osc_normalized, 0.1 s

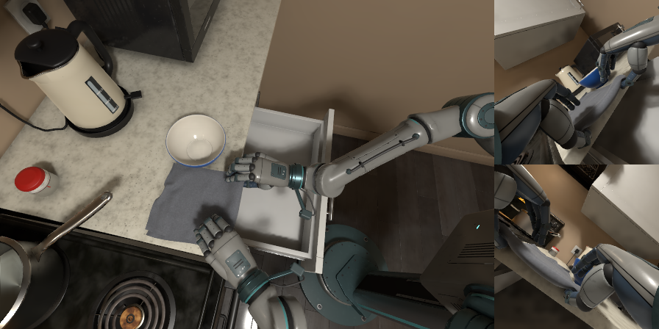R 606 317 933, 57 52 -64, 48 43 77, 33, tips 15 21 122, 21 69 123, 4 70 123, -12 69 119, -27 65 108. L 538 423 936, 62 -3 -78, -78 2 -62, 50, tips 15 -13 122, 21 -78 123, 4 -77 123, -13 -78 119, -28 -85 106. Camera 461 439 1480, 27 -29 -92, -66 -75 5

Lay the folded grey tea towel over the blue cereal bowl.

[0.000, 0.000, 0.000, 0.000, 0.000, 0.000, 0.46, 0.000, 0.009, 0.000, 0.000, -0.014, 0.000, 0.000, -0.008, 0.000, 0.000, -0.010, 0.000, -0.001, -0.010, 0.000, -0.004, 0.005, -0.003, 0.000, 0.000, 0.000, 0.11, 0.000, -0.006, 0.000, 0.000, 0.008, 0.000, 0.000, 0.010, 0.000, 0.000, 0.010, 0.000, 0.000, 0.000, 0.000]
